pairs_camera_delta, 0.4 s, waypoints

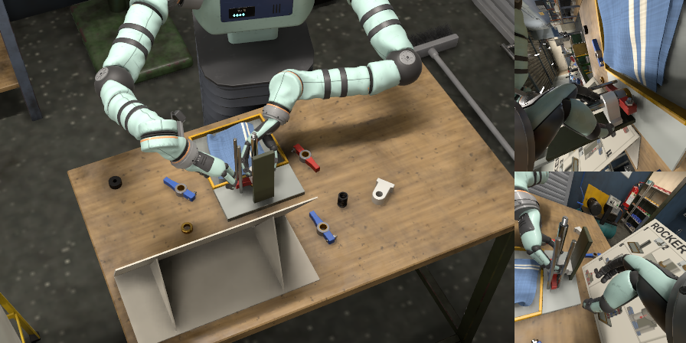R -87 15 1753, 11 40 91, 93 29 -24, 43, tips 13 11 105, 18 67 105, 3 67 105. L 17 -7 1865, 22 97 0, 96 -22 17, 46, tips 12 -19 104, 18 -79 106, 4 -75 105. Base. Camera 1549, -1 -61 -79

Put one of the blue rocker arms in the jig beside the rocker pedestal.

R: position x=+0 y=+0 z=+0 rotation rx=+0.5 ry=+0.0 rz=-0.4 grip=-1 thumb thumb_x=+0 thumb_y=-1 thumb_z=+0 middle middle_x=+0 middle_y=+0 middle_z=+0 | L: position x=+5 y=-46 z=+6 rotation rx=+0.0 ry=-0.1 rz=+0.0 grip=-1 thumb thumb_x=+0 thumb_y=+0 thumb_z=+0 index index_x=+0 index_y=+0 index_z=+0 middle middle_x=+0 middle_y=+0 middle_z=+0 | base forward=+0 left=+0 turn_left=+0.0
